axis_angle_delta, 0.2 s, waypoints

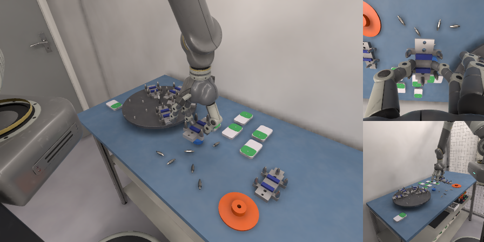R 365 -330 145, 0 0 -100, 54 84 0, 36, tips 0 -31 176, 30 95 176, 0 28 178, -30 98 175. Base. Camera -147 -376 556, 78 16 -61, 17 -98 -5

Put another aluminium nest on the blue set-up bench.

position: -2.7 -4.6 0.0; rotation: -0.51 0.03 -0.86 0.3; gripper: 2.1; thumb: 0.0 1.6 -0.5; index: 0.0 0.0 0.0; middle: 0.0 -2.4 -0.8; ring: 0.0 0.0 0.0
